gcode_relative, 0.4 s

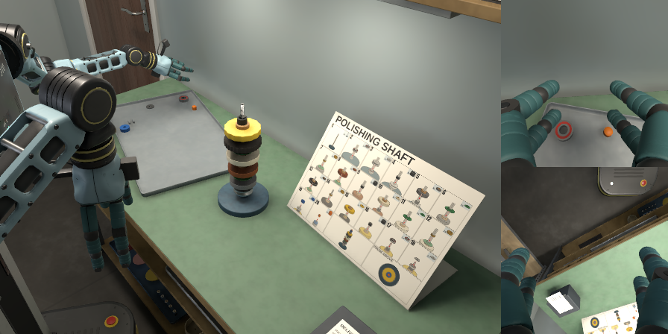R 339 -331 353, 0 0 -100, 0 100 0, 112, tips 19 -66 131, 19 66 131, -19 66 131, -19 -66 131. L 501 689 147, 79 35 -50, 41 -91 0, 52, tips 19 34 131, 19 -34 131, -19 -35 131, -19 35 131. Base. Camera 453 -816 812, 16 78 -60, 98 -20 0

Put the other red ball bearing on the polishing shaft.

T1 G91 G1 X0.3 Y0.3 Z0.0
T2 G91 G1 X-4.3 Y34.1 Z-47.0 A0.1 B0.2 C10.3 S52.1
